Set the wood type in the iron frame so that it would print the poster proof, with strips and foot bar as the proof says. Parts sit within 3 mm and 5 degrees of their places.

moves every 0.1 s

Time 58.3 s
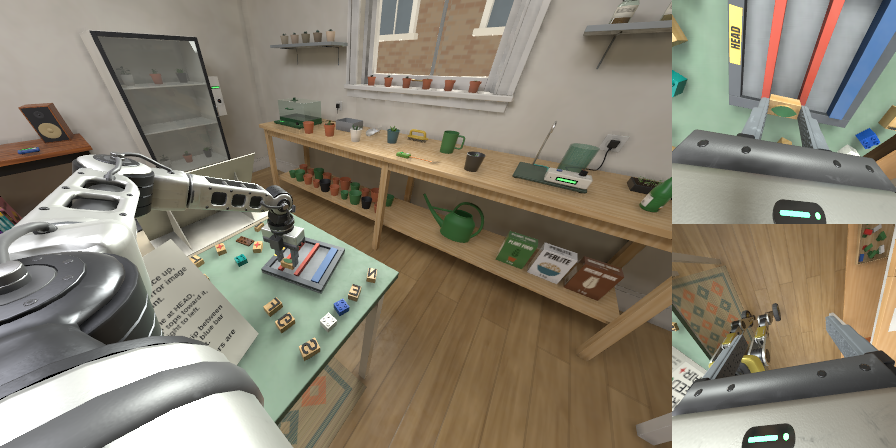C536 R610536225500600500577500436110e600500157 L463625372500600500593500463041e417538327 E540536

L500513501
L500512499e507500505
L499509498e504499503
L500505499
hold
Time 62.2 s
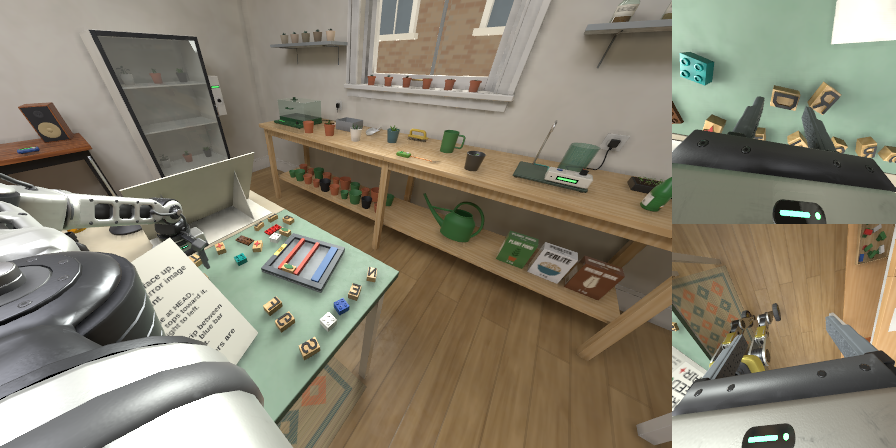C536 R610535225500600500577500436110e599499157 L397627362500600500439500421054e394533301 E540536

L501512499
L500513499
L500510500
L499508500
L500507500
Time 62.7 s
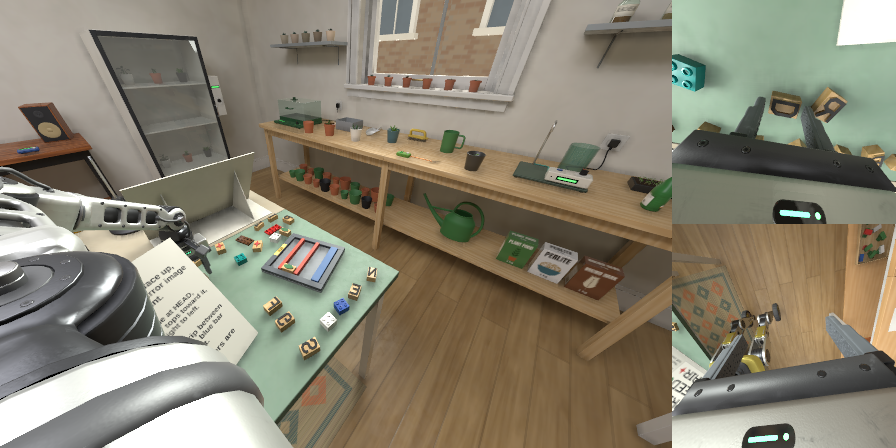C536 R610535225500600500577500436110e599499157 L397632362500600500439500421051e395534304 E540536

hold
hold
hold
L500500500500500500460
L500500500500500500460
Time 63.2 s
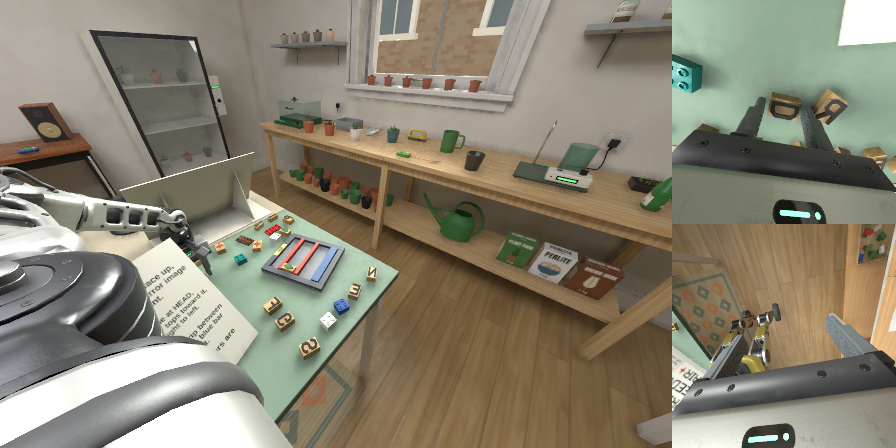C536 R610535225500600500577500436110e599499157 L397633362500600500439500421041e396534304 E540536

L500500500500500500460
hold
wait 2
L500495500
L501489500
L502481500500499500500
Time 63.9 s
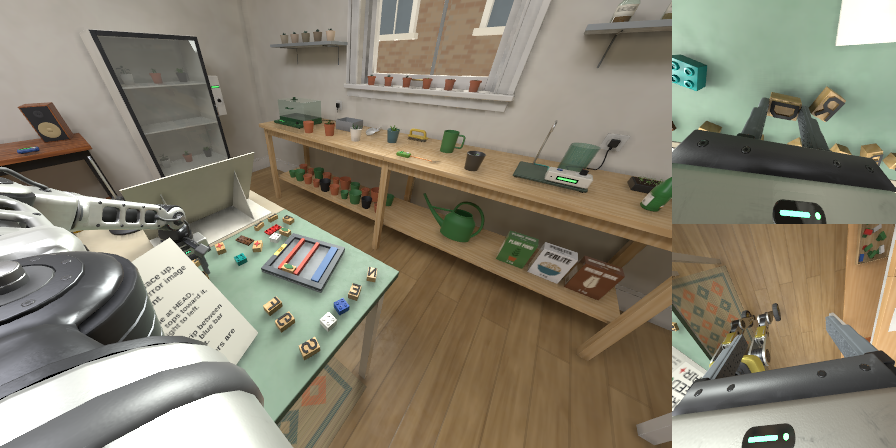C536 R610535225500600500577500436110e599499157 L397630361500600500439500421041e395534303 E540536

L506475501500496500500
L515475503500488500500
L526479506500480500500
L538487509499471500500
L548494511499464500500
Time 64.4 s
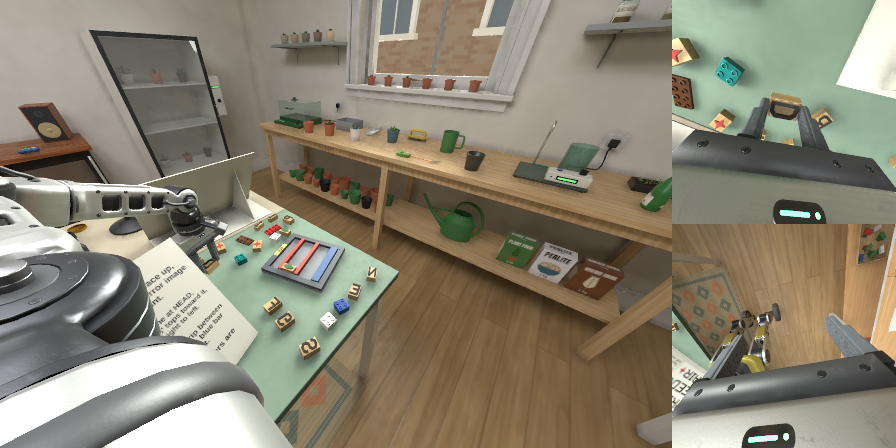C536 R610535225500600500577500436110e599499157 L410620365500600500470500405041e394532301 E540536

L554498513500459500500
L555500514500458500500
L555501515501457500500
L556501515501457500500
L556500514500457499500e526504529
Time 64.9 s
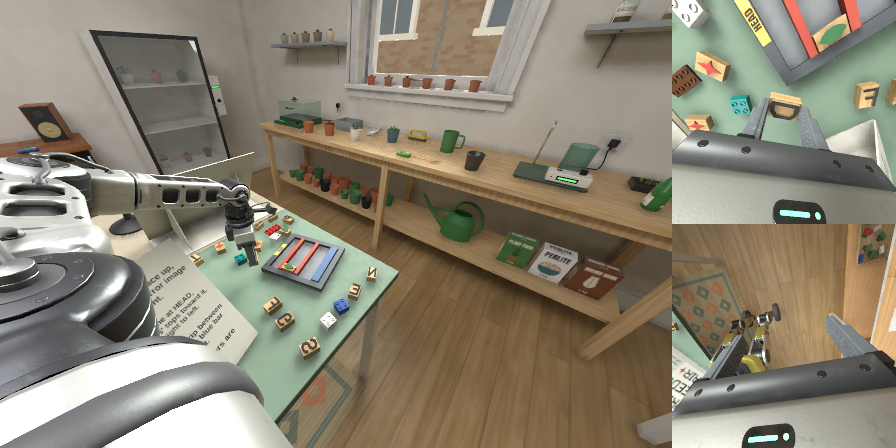C536 R610535225500600500577500436110e599499157 L440620372500600500545500411041e404535315 E540536

Re501498500 L555500513500457499500e530501529
L552501513500459500500
L547502513501463500500
L537506508500471500500
L526508506500480500500
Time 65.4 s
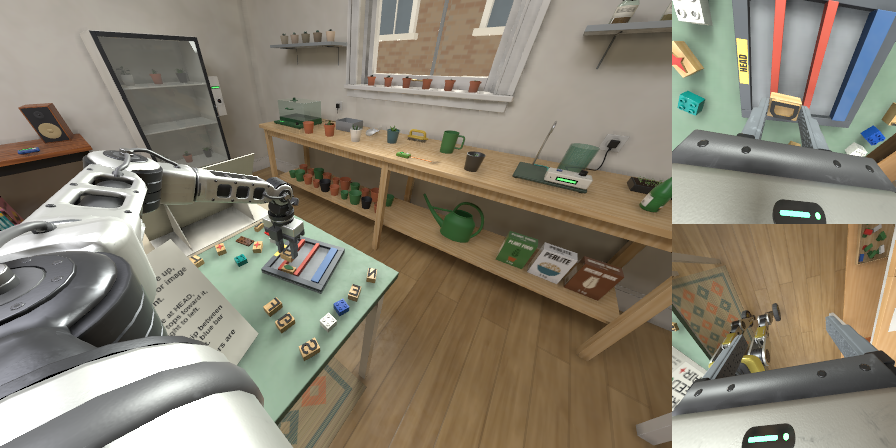C536 R610536225500600500577500436110e600500157 L464622378500600500589500455041e419537328 E540536

L513508503500489500500
L504506501501495500500
L500503500
L500501500
hold
hold
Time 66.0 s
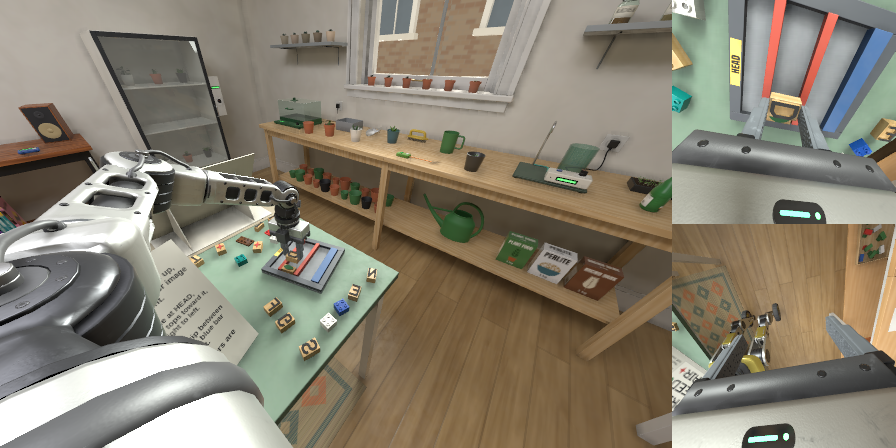C536 R610536225500600500577500436110e600500157 L466625379500600500592500462041e422538330 E540536

hold
L500505500499500500500
L500511500
L499513499
L499511497
L498508496
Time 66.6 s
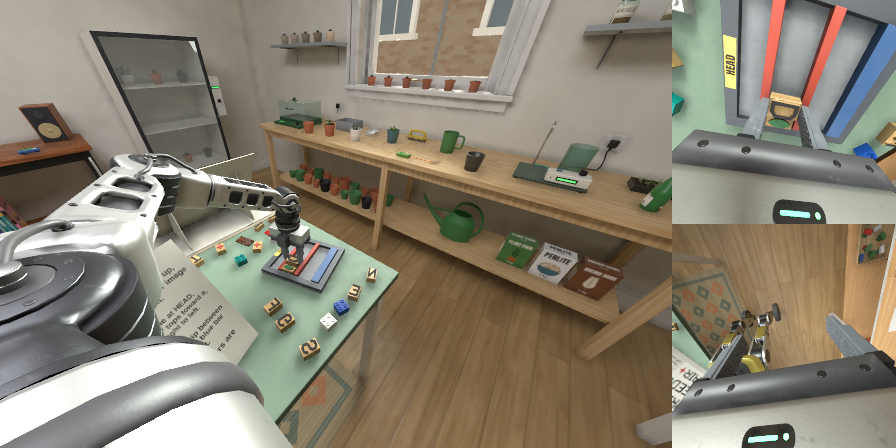C536 R610536225500600500577500436110e600500157 L466629378500600499592500462041e424540331 E540536

L498506496
L499504498
hold
hold
L500500500
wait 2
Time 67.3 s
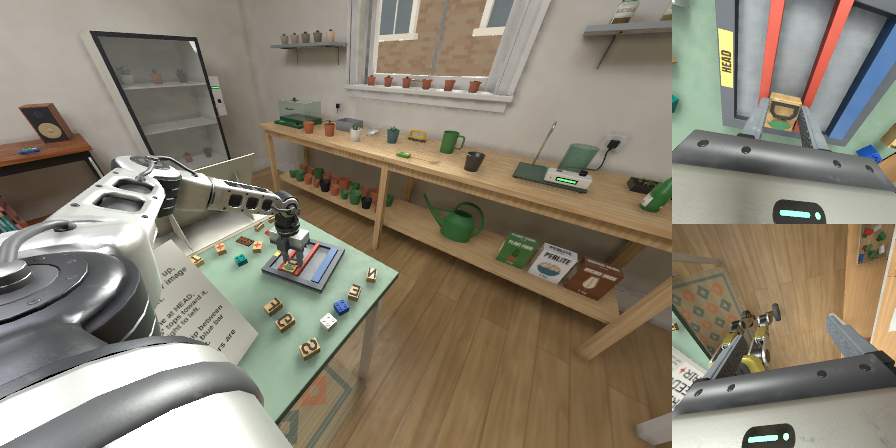C536 R610536225500600500577500436110e600500157 L465631377500600500592500462041e424540331 E540536

L500500500500500500514
L500500500500500500504
L500497500
L500493500
L497486499500501500500
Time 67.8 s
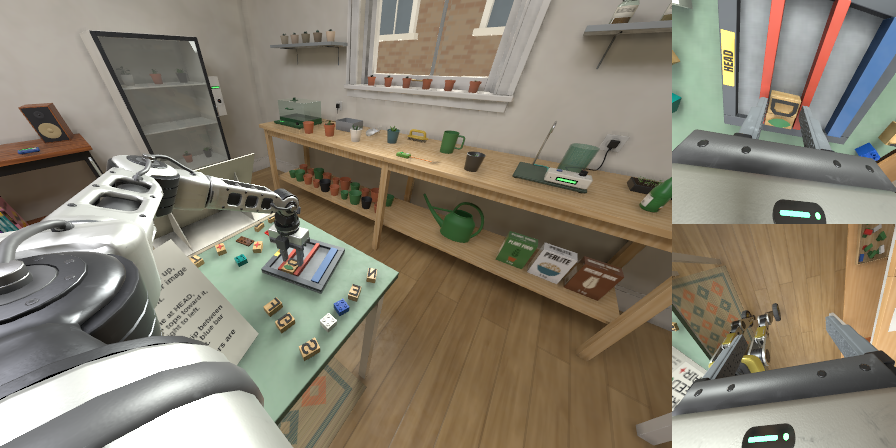C536 R610536225500600500577500436110e600500157 L465629377500600500592500462045e423540330 E540536

L492481497500502500500
L484480493500504500500
L473483489500506500500
L462488485500508500505
L453494482500510500500
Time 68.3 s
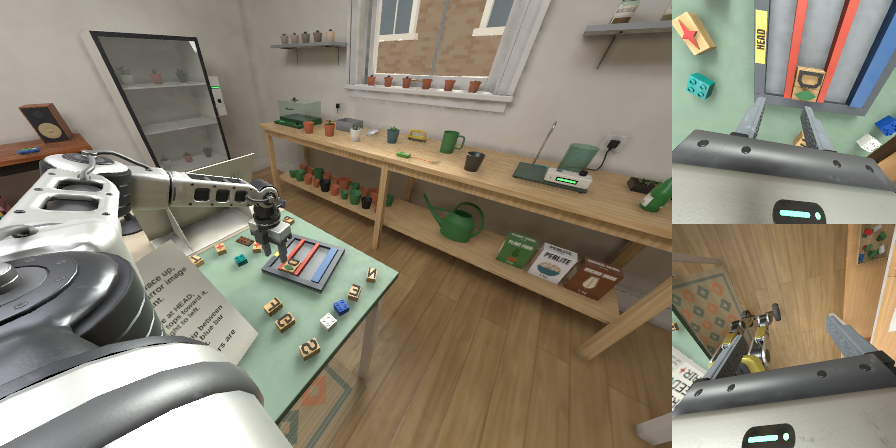C536 R610536225500600500577500436110e600500157 L452621372500600500588500452050e411536323 E540536

L448498480499512500500
L446500479499512500500
L446500479500512500500e473495465
L446500479500512500500e475497464
L447500479500512500504e478497465
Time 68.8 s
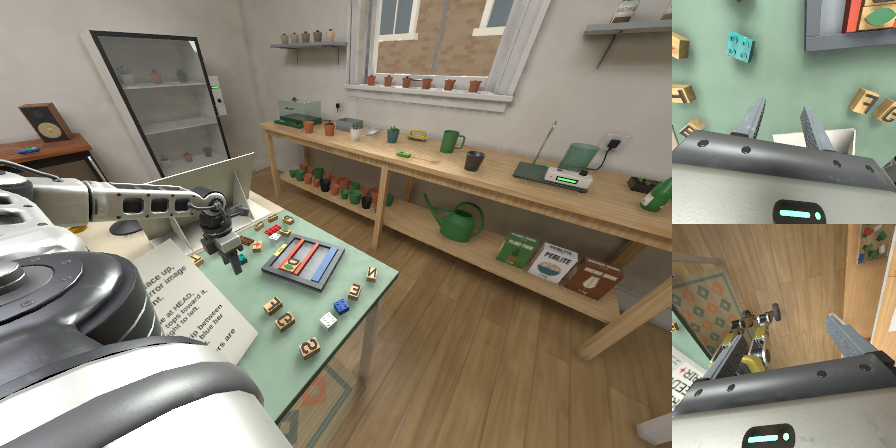C536 R610535225500600500577500436110e600499157 L423619361500600500575500434051e396533304 E540536

L447500479500512500500e481496466
L447501479500512500500e485496468
L448502479500512500500e488497470
L453504481500511500500e491499475
L461507485500509500500e494500482
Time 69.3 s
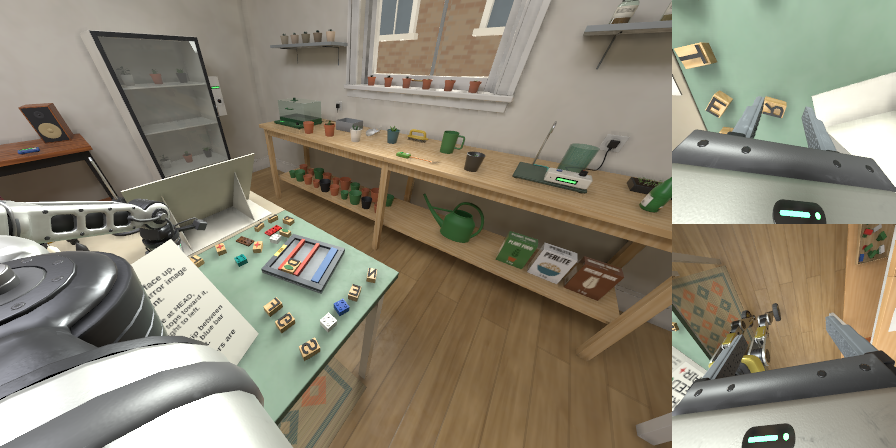C536 R610536225500600500577500436110e600500157 L396622350500600500560500420054e388532288 E540536

L472510490500506501500e497503492
L484513494500504501500e499504500
L493513497e501503504
L498510499
L499506500
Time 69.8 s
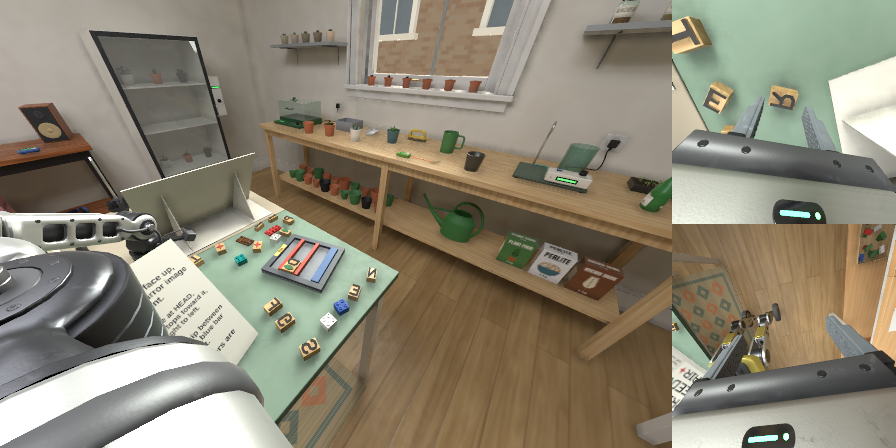C536 R610536225500600500577500436110e600500157 L390627347500600500555500417054e388533286 E540536

hold
hold
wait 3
L500506501499500500497
L500512502
L501513502
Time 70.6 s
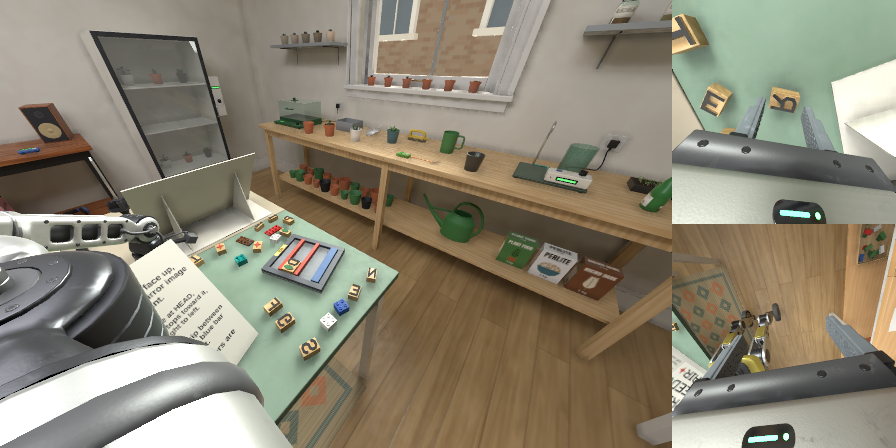C536 R610536225500600500577500436110e600500157 L390630348500600499556500417051e388534289 E540536

L500511501
L500508500
L500506500
L500503500
L500501500
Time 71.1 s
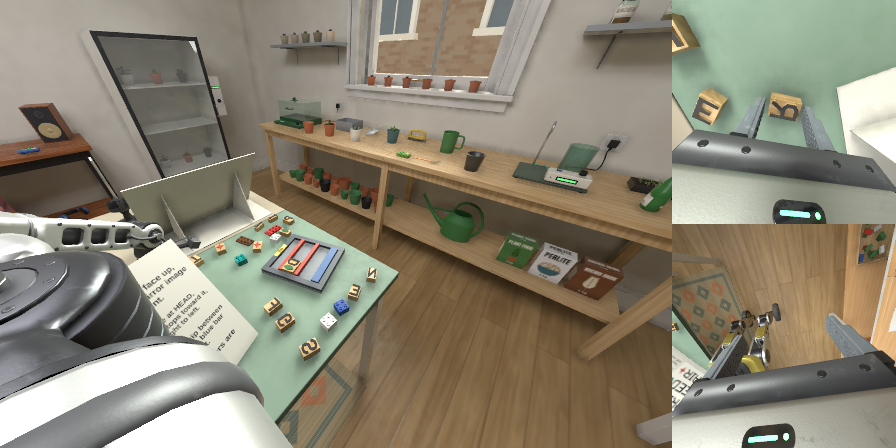C536 R610536225500600500577500436110e600500157 L390634348500600500555500417051e389535291 E540536

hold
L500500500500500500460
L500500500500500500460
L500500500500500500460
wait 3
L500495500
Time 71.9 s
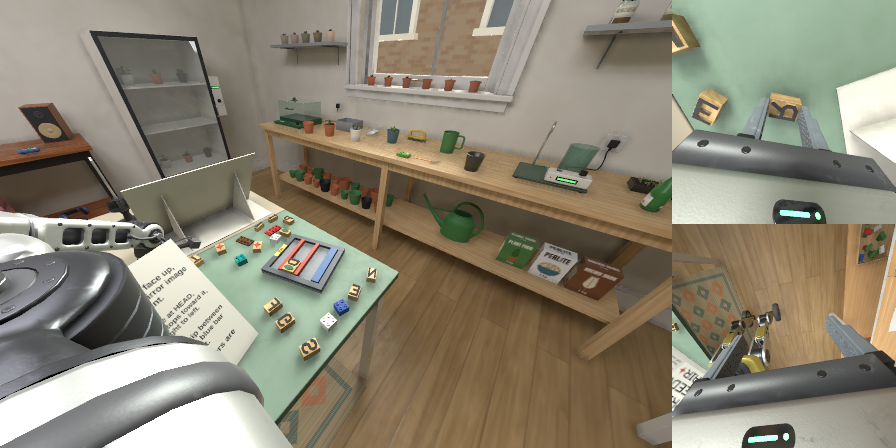C536 R610536225500600500577500436110e600500157 L390634348500600500555500417041e389535291 E540536

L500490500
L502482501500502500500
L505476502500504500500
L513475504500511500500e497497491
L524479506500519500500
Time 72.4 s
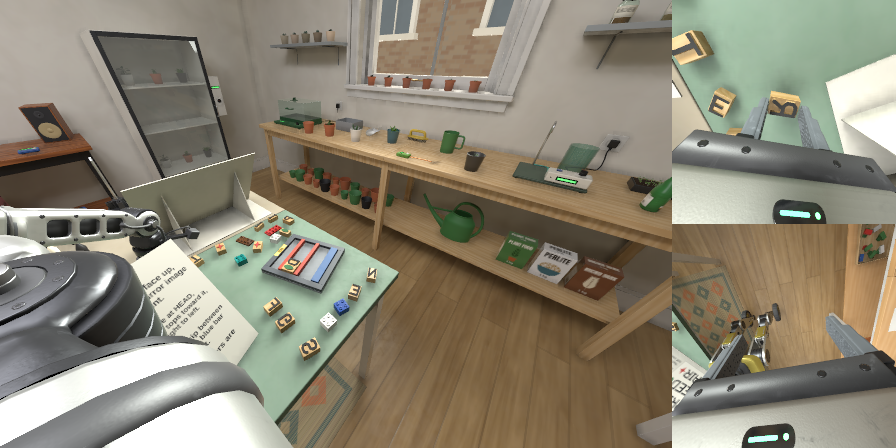C536 R610536225500600500577500436110e600500157 L393624349500600500549500413034e388533287 E540536

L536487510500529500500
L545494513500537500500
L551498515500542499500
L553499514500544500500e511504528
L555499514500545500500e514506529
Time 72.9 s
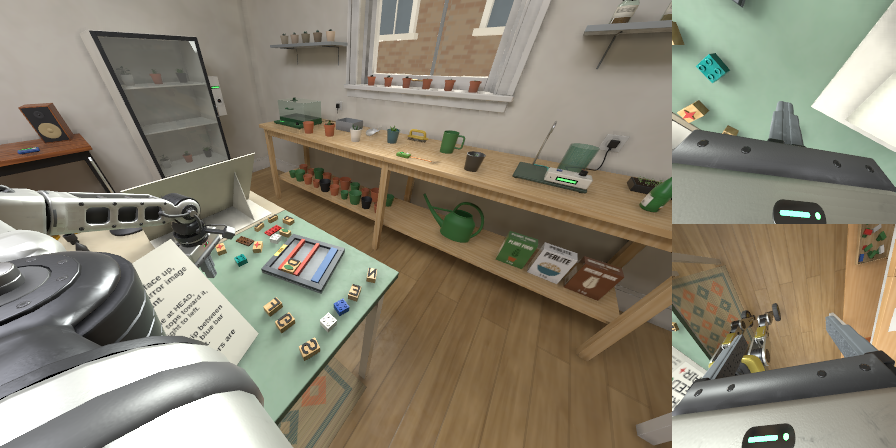C536 R610536225500600500577500436110e600500157 L416621356500600500483500401000e391533296 E540536

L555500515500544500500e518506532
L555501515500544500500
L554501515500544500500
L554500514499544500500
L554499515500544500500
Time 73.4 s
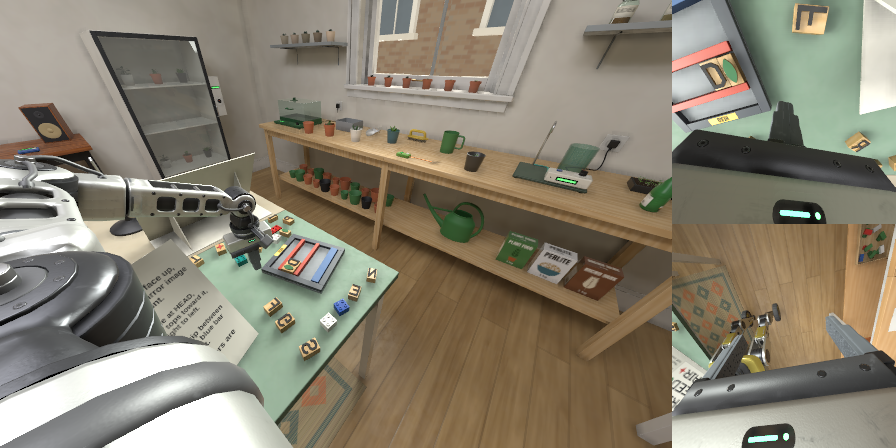C536 R610536225500600500577500436110e600500157 L445621364499600500416499445000e403535314 E540536

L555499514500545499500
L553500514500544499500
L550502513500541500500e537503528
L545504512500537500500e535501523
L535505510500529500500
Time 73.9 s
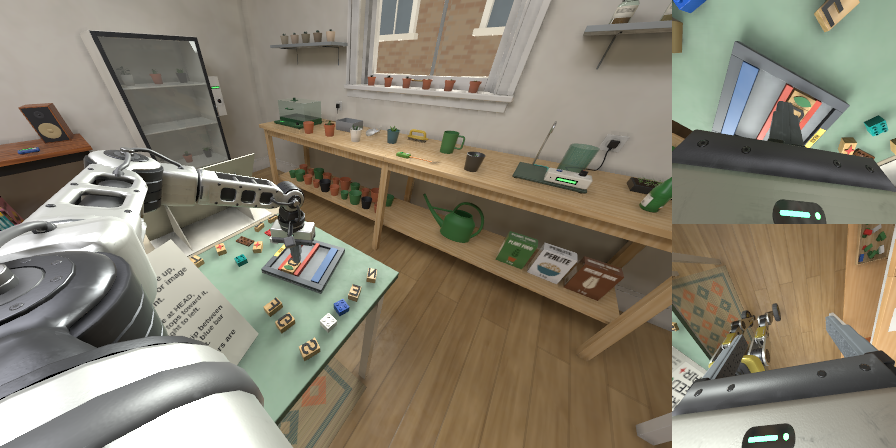C536 R610536225500600500577500436110e600500157 L473622371500600500402500520000e421537330 E540536

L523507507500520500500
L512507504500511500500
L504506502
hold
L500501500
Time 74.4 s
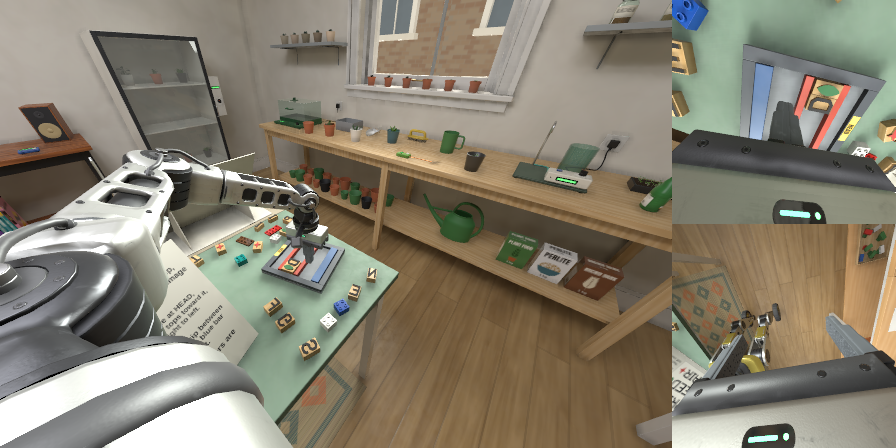C536 R610536225500600500577500436110e600500157 L479624373499600499408500538000e428539333 E540536

hold
hold
hold
L499497500500499500500
L497494499500496500500
L493492498501488499500
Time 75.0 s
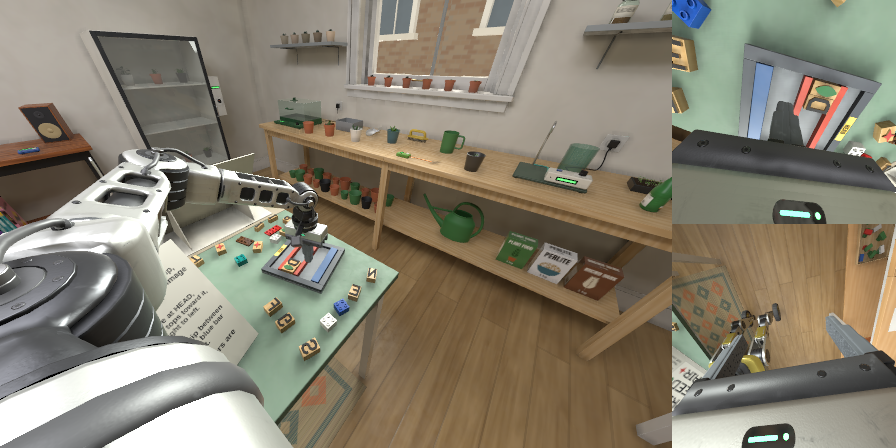C536 R610536225500600500577500436110e600500157 L478623373500600500406500534000e427538333 E540536

L489492497501480500507
L483494496500470500500
L478496494499462500504
L475498494500457500500
L475499494500455500504
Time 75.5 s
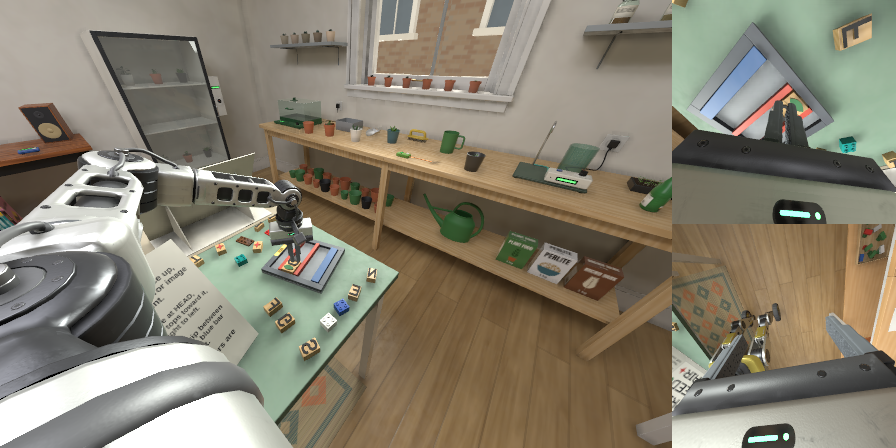C536 R610536225500600500577500436110e600500157 L468620370500600500404500471010e418537328 E540536

L475500493500455500500
L474501493500455500503
L474500493500455500500
L474500493500454500504
L475500493500454500500
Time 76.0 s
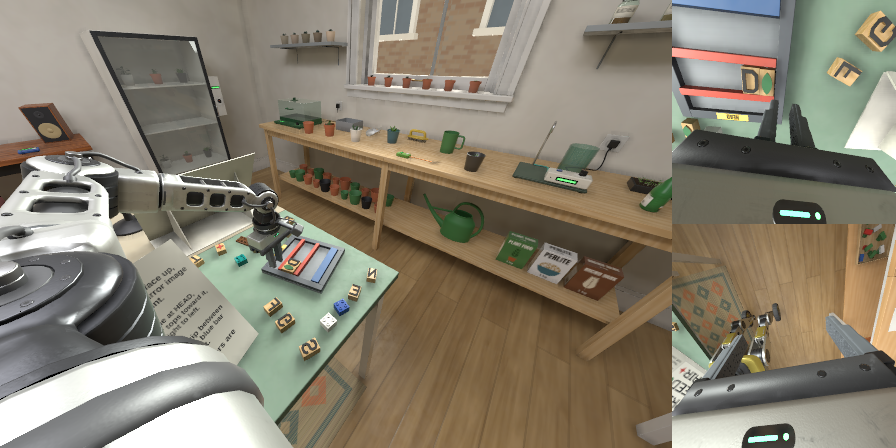C536 R610536225500600500577500436110e600500157 L454620366500600500458500409017e409536320 E540536

L475500493500455500503
L475500493500455500500
L474500493500455500503
L474500494500455500500
Re500500500 L474500494500455500504e487500484
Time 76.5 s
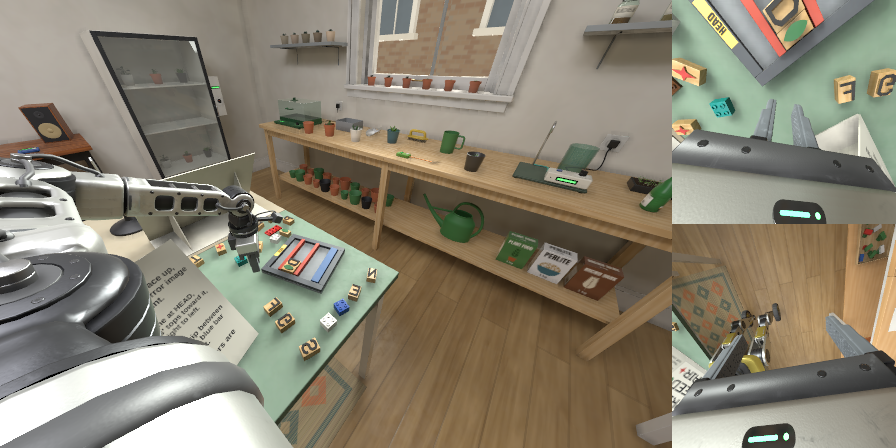C536 R610536225500600500577500436110e600500157 L442620363500600500531500405023e401534312 E540536

L474500493500454500500
L475500493500454500503
L474500492499455500500
L474500493500455500504
L474500493500455500500e490499484
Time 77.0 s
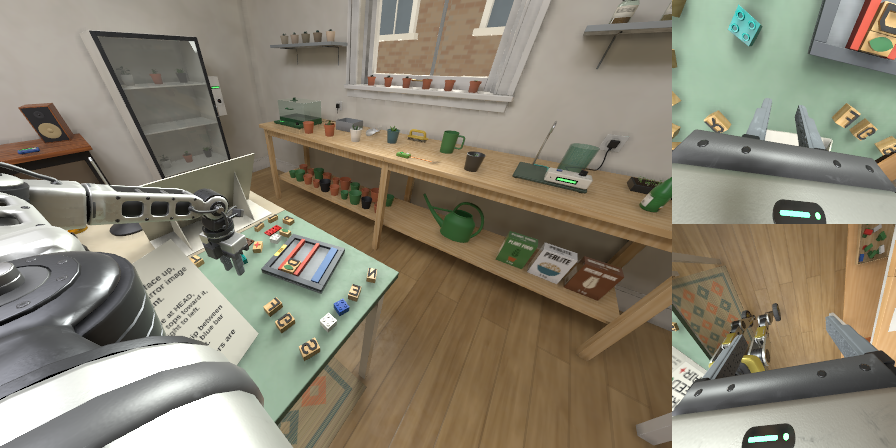C536 R610536225500600500577500436110e600500157 L427620359500600500595500468034e395533304 E540536

L474499493500455500503e490500483
L474499493500455500500e491500485
L474500494500455500503e492498485
L474501494500455500500e494499487
L474501494500454500504e494500487
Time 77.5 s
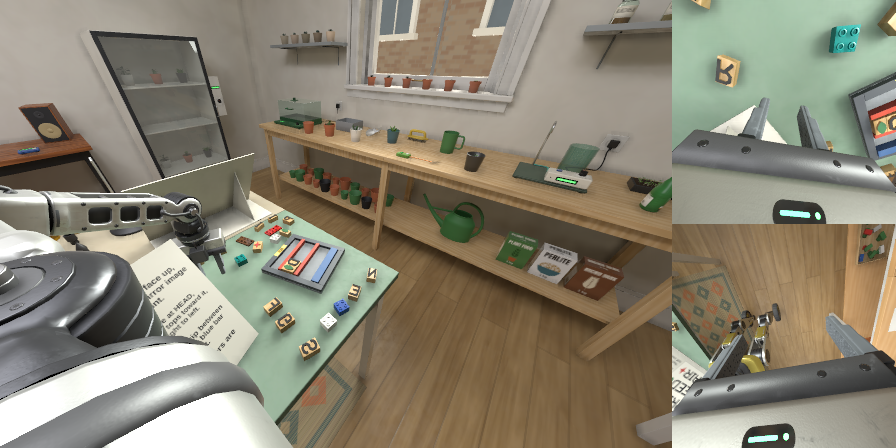C536 R610536225500600500577500436110e600500157 L413620355500600500587500549044e391533295 E540536

L474501493500454501500e494500487
L474501493500455501503e495499488
L475501493500455500500e496499489
L475500493500455500503e496499489
L474500493500456500500e497499490
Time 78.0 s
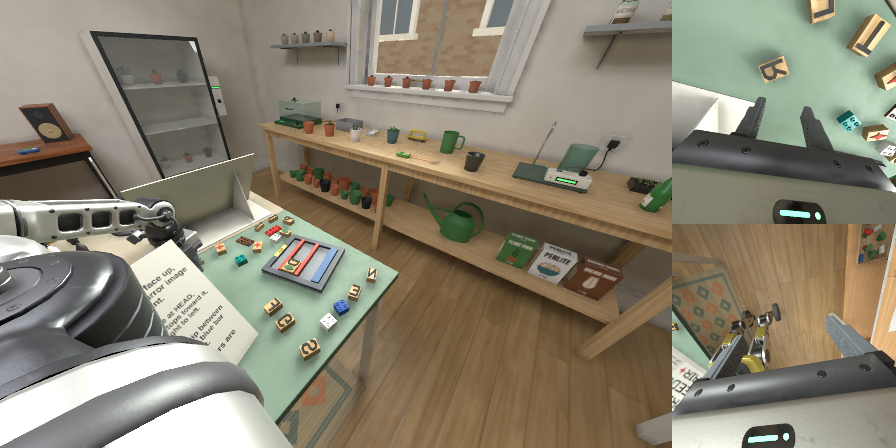C536 R610536225500600500577500436110e600500157 L399621351500600500522500597050e388533289 E540536

L475501494500458500504e497499491
L480505495500465500500e498502496
L485509497500474500500
L491513498500484500500
L496514499500492500500
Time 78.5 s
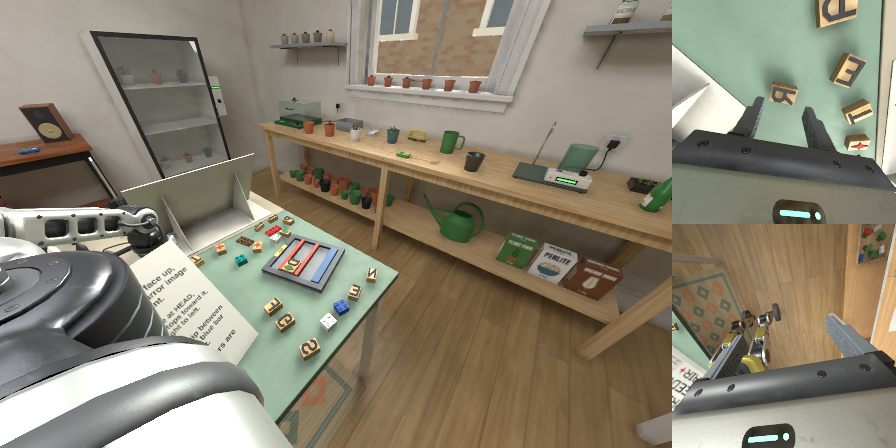C536 R610536225500600500577500436110e600500157 L391625349500600500473500596054e388533287 E540536

L499511499500497500500
L500507500
hold
L500501500
hold
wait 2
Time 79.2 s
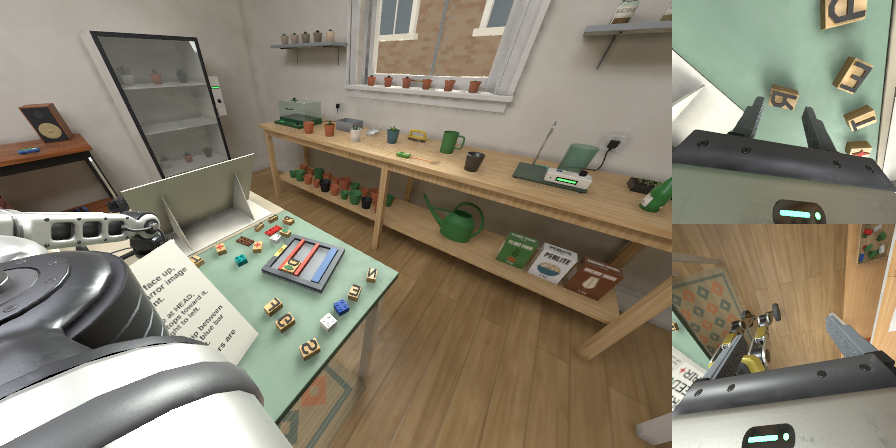C536 R610536225500600500577500436110e600500157 L391628349500600500471500596054e388534288 E540536

L499503499500501500497
L499506498500502500500
L499507498
L500507499
L500508500
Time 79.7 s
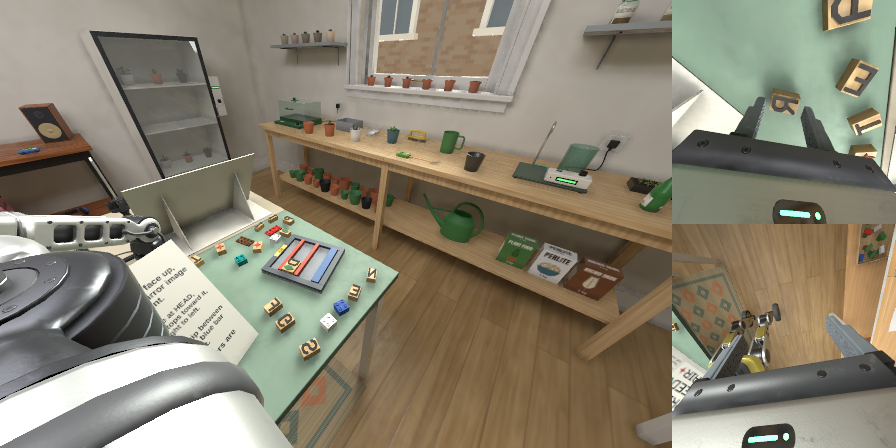C536 R610536225500600500577500436110e600500157 L390631348500600500473500596051e389534289 E540536

L500509500
L500508500
L500507500
hold
L500501500
